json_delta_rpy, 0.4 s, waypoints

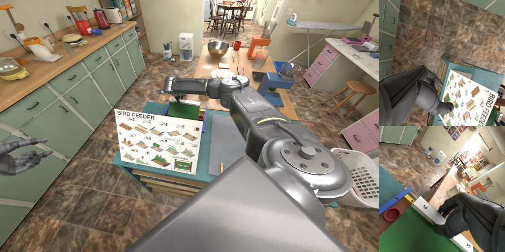R 651 -345 163, -4 -9 -100, 67 -74 4, 19, tips 12 23 104, 20 54 106, 5 54 105, -9 36 47, -18 35 42. L 505 202 355, 22 -89 -40, 2 -41 91, 25, tips 13 -13 105, 13 -66 106, 6 -37 62, -8 -34 56, -18 -33 50. Base. Head -35 52. Camera 116 -43 686, 50 -35 -79, -57 -82 0

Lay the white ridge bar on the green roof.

{"right": {"position": {"x": -0.3, "y": -0.1, "z": -6.3}, "rotation": {"roll": -0.4, "pitch": 0.3, "yaw": 0.0}, "grip": 0.05, "thumb": {"thumb_x": 1.7, "thumb_y": 17.9, "thumb_z": -5.8}, "index": {"index_x": -0.7, "index_y": -9.5, "index_z": -2.9}, "middle": {"middle_x": -0.4, "middle_y": -7.4, "middle_z": -3.1}, "ring": {"ring_x": -0.2, "ring_y": 0.2, "ring_z": -0.1}, "little": {"little_x": 0.3, "little_y": 0.0, "little_z": -0.1}}, "left": {"position": {"x": -0.2, "y": -0.1, "z": 0.1}, "grip": 0.32, "thumb": {"thumb_x": 0.1, "thumb_y": 0.1, "thumb_z": 0.0}, "index": {"index_x": 0.0, "index_y": -0.1, "index_z": 0.0}, "middle": {"middle_x": 0.0, "middle_y": 0.0, "middle_z": 0.1}, "ring": {"ring_x": 0.0, "ring_y": 0.0, "ring_z": -0.6}, "little": {"little_x": 0.2, "little_y": 0.0, "little_z": 0.1}}, "base": {"forward": -0.1, "left": -0.2, "turn_left": 0.0}, "head": {"pan": 0.2, "tilt": 0.0}}
